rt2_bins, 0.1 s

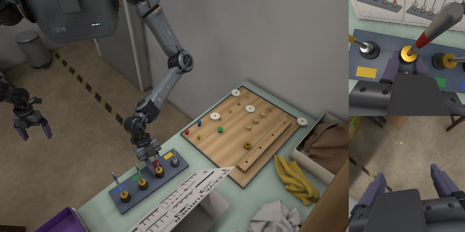R 303 -301 832, 25 -4 -97, -18 -98 0, 94. L 577 184 795, 58 24 -78, 39 -92 0, 32. Base. Camera 995 169 1632, -62 14 -77, 25 97 -2

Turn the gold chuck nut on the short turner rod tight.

0 128 128 128 128 128 128 0 136 131 128 128 128 128 169 128 128 128
